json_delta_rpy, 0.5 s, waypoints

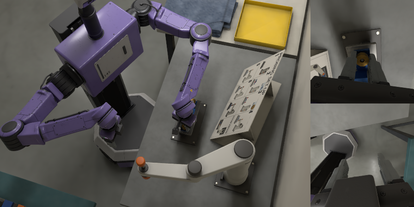R 370 -240 1050, 0 0 -100, 42 -91 0, 68. L 511 19 916, 0 0 -100, -99 -12 0, 27. Base. Camera 950 -423 2361, -38 27 -89, 73 68 -10

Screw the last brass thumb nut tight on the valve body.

{"right": {"position": {"x": -0.5, "y": 0.2, "z": -0.1}}, "left": {"position": {"x": -0.2, "y": 0.2, "z": -0.1}, "rotation": {"roll": 0.0, "pitch": -0.1, "yaw": 51.5}, "grip": 0.39}}
